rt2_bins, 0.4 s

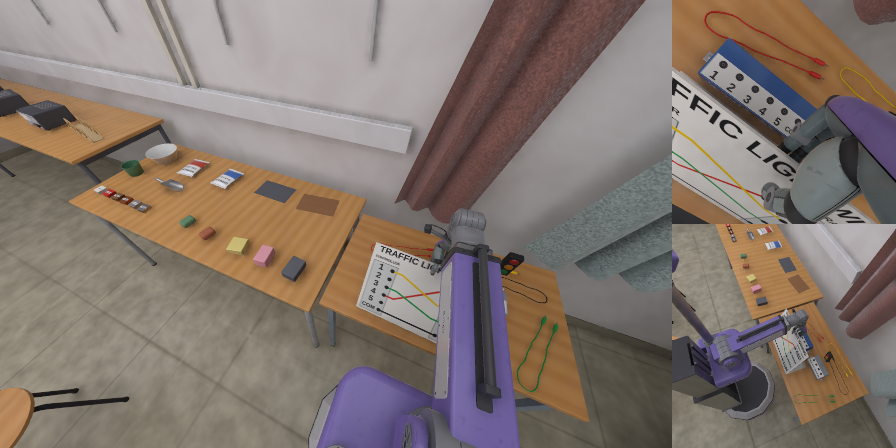R 518 48 250, -54 2 -84, 84 -4 -54, 25, tips 15 28 122, 21 67 123, 4 67 123, -12 69 120, -28 70 108. Base. Head 23 49. Camera 28 202 926, 61 26 -75, 39 -92 0

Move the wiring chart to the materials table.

0 128 128 128 128 128 128 230 128 133 128 128 122 127 128 123 128 128 122 128 128 123 128 128 128 128 128 128
